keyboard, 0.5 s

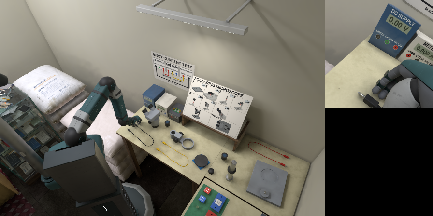R -340 1318 1097, -11 98 16, 69 -4 72, 27, tips 15 26 124, 21 68 126, 4 68 125. Base. Camera 2156, -7 72 69, 100 9 0

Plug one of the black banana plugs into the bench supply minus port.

> d1 f1 w1
